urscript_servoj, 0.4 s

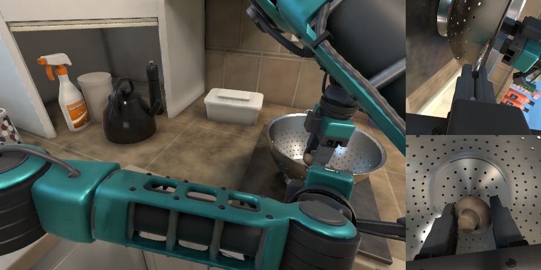R joints 122 -11 125 102 64 62 43, 410 -416 997, 3 6 -100, -88 47 0, 41. L joints 83 -21 -98 99 -164 64 1, 300 -322 1053, 51 -77 -39, 31 -26 91, 6. Torso joints 231. Head -20 33. Camera 124 -30 1325, 79 -29 -54, -34 -94 0
servoj([2.1232, -0.1866, 2.1867, 1.7824, 1.1155, 1.0785, 0.7541]) # right
rq_move(144) # right
servoj([1.4472, -0.3609, -1.7171, 1.7259, -2.8659, 1.1232, 0.0101]) # left
rq_move(239) # left
set_torso([0.231])
set_head([-0.3491, 0.5751])

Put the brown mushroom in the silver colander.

servoj([2.0726, -0.1654, 2.2215, 1.7793, 1.1666, 1.0259, 0.7246]) # right
rq_move(151) # right
servoj([1.4464, -0.3616, -1.7167, 1.7223, -2.8652, 1.1208, 0.0100]) # left
rq_move(238) # left
